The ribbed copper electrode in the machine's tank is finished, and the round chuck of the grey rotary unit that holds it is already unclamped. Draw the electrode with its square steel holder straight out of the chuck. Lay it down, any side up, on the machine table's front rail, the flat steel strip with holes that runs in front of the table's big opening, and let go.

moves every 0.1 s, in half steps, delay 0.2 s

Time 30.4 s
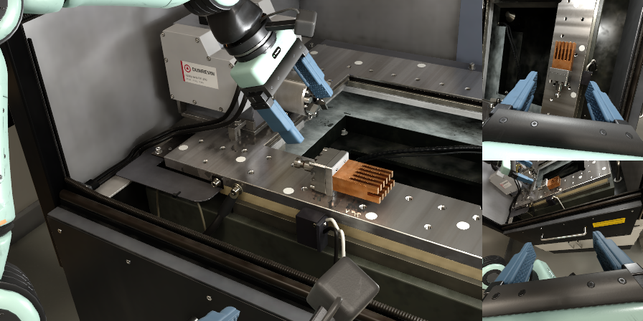C532 R503589331518556581587529461094e423544259 L515609455550586506447536424080e429543407

hold
hold
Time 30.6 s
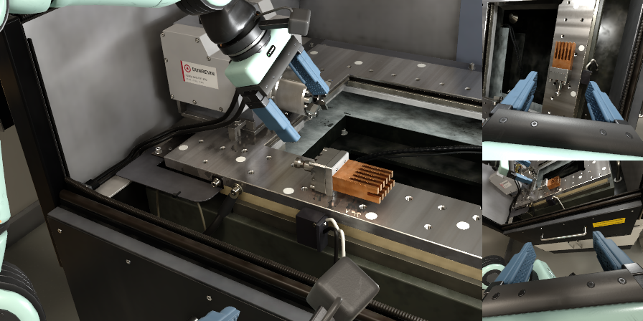C532 R503589331518556581587529461094e423544259 L515609455551586506447537424080e428542406

hold
hold
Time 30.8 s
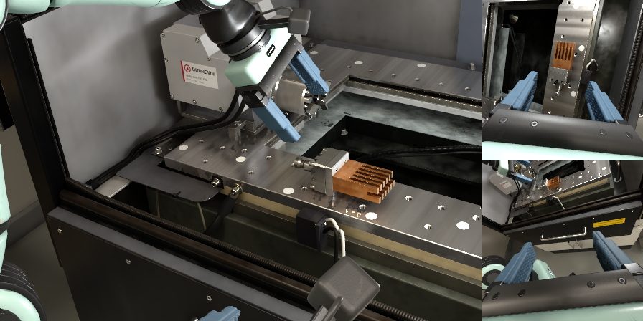C532 R503589331518556581587529461094e423544259 L515609455551586506447537424080e427542406

hold
hold
